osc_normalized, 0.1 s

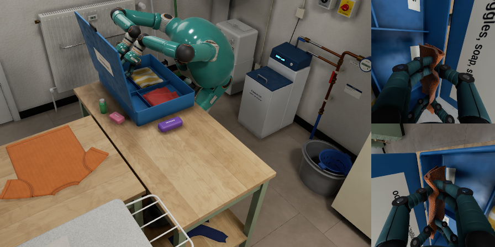R 595 -35 927, 67 0 -74, -74 0 -67, 0, tips 0 -8 142, 12 7 144, -12 7 144. L 598 80 928, 67 0 -74, 74 0 67, 0, tips 0 7 142, 12 -7 143, -12 -7 144. Base. Camera 1239 1571 1925, -46 -61 -64, -82 57 4

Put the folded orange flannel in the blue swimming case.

[0.015, 0.003, -0.051, 0.000, -0.023, 0.000, 1.00, 0.000, 0.000, 0.000, 0.000, 0.000, 0.000, 0.000, 0.000, 0.000, 0.016, 0.002, -0.052, 0.002, -0.034, 0.002, 1.00, 0.000, 0.000, 0.000, 0.000, 0.000, 0.000, 0.000, 0.000, 0.000, 0.000, 0.000, 0.000]
